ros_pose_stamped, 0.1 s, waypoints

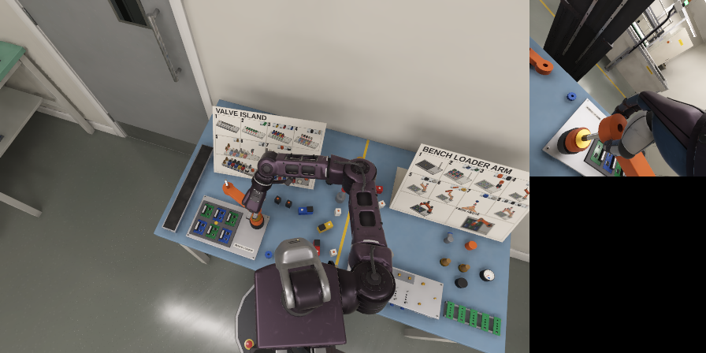R 368 95 1009, 7 15 -99, -90 43 0, 35, tips 11 15 104, 21 62 105, 4 63 105, -8 36 47, -18 35 43. Base. Camera 7 44 2076, 41 1 -91, -5 -100 -3
pose: {position: {x: 0.3675, y: 0.0946, z: 1.0094}, orientation: {x: -0.533, y: 0.842, z: 0.046, w: 0.070}}
gripper: {position: 0.0353}
thumb: {thumb_x: 0.0110, thumb_y: 0.0147, thumb_z: 0.1044}
index: {index_x: 0.0208, index_y: 0.0624, index_z: 0.1052}
middle: {middle_x: 0.0043, middle_y: 0.0629, middle_z: 0.1054}
ring: {ring_x: -0.0081, ring_y: 0.0359, ring_z: 0.0468}
little: {little_x: -0.0183, little_y: 0.0348, little_z: 0.0429}
base: {forward: 0.0000, left: 0.0000, turn_left: 0.000}

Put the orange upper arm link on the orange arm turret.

pose: {position: {x: 0.3688, y: 0.0948, z: 1.0021}, orientation: {x: -0.529, y: 0.844, z: 0.045, w: 0.072}}
gripper: {position: 0.0207}
thumb: {thumb_x: 0.0160, thumb_y: 0.0517, thumb_z: 0.0904}
index: {index_x: 0.0180, index_y: 0.0429, index_z: 0.1002}
middle: {middle_x: 0.0052, middle_y: 0.0435, middle_z: 0.0976}
ring: {ring_x: -0.0082, ring_y: 0.0360, ring_z: 0.0465}
little: {little_x: -0.0177, little_y: 0.0340, little_z: 0.0438}
base: {forward: 0.0001, left: 0.0001, turn_left: 0.000}
